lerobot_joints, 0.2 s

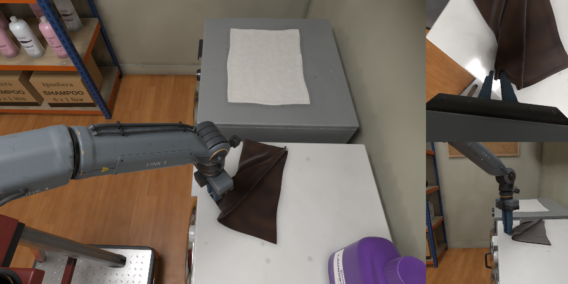R joints -32 29 97 -4 54 -3, 600 306 864, 4 -4 -100, 59 -80 6, 20. Torso joints 522. Camera 619 6 1659, -3 52 -86, 100 3 -2
{"j1.pos": -31.6, "j2.pos": 29.2, "j3.pos": 96.5, "j4.pos": -3.9, "j5.pos": 53.8, "j6.pos": -2.6, "grip.pos": 16, "t1.pos": 522.0}

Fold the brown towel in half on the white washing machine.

{"j1.pos": -31.1, "j2.pos": 29.3, "j3.pos": 96.7, "j4.pos": -3.8, "j5.pos": 53.5, "j6.pos": -3.1, "grip.pos": 8, "t1.pos": 521.9}
